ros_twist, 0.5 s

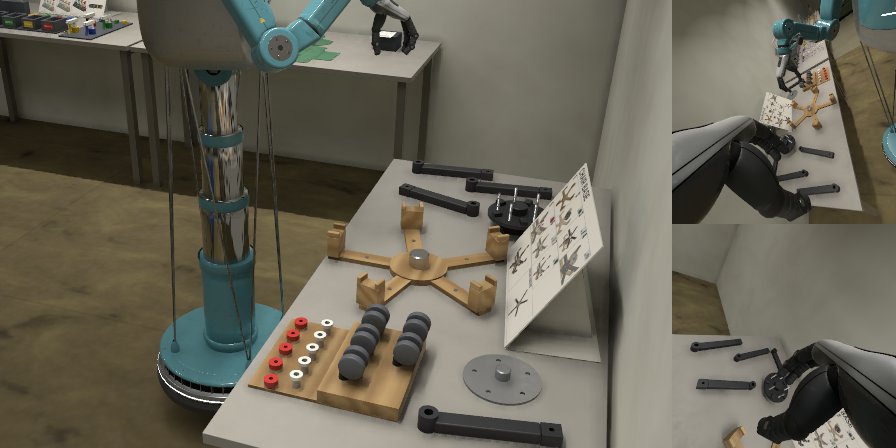R 453 -106 463, 0 0 -100, 96 28 0, 58, tips 15 10 124, 24 83 125, 6 83 125. L 472 344 601, 0 0 -100, -26 96 0, 60, tips 15 -10 124, 21 -84 125, 4 -85 125. Base. Camera 293 -1999 941, 1 89 -46, 100 -1 2

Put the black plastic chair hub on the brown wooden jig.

right_twist: {linear: {x: 0.000, y: 0.000, z: 0.000}, angular: {x: 0.00, y: 0.00, z: 0.00}}
right_gripper: {position: 0.058}
right_thumb: {thumb_x: 0.000, thumb_y: 0.000, thumb_z: 0.000}
right_index: {index_x: 0.000, index_y: 0.000, index_z: 0.000}
right_middle: {middle_x: 0.000, middle_y: 0.000, middle_z: 0.000}
left_twist: {linear: {x: 0.000, y: 0.000, z: 0.000}, angular: {x: 0.00, y: 0.00, z: 0.00}}
left_gripper: {position: 0.060}
left_thumb: {thumb_x: 0.000, thumb_y: 0.000, thumb_z: 0.000}
left_index: {index_x: 0.000, index_y: 0.000, index_z: 0.000}
left_middle: {middle_x: 0.000, middle_y: 0.000, middle_z: 0.000}
cmd_vel: {linear: {x: 0.110, y: 0.073}, angular: {z: -0.280}}
